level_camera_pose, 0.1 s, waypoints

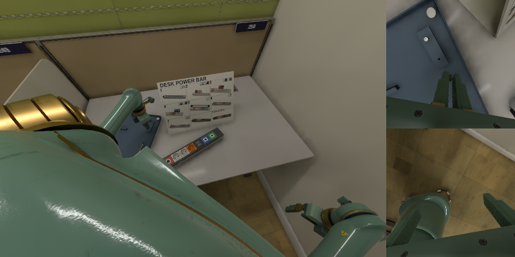R 436 622 -12, 0 100 0, 80 0 -61, 110. L -260 591 421, 0 100 0, 66 0 -75, 8. Base. Head 37 56. Camera 1423, 0 83 56, 100 0 0
R609655247500600500580500439110 L435648355500600500566500425008 B500500500 E500500

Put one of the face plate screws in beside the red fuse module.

L441646342500600499589500455000 E500497
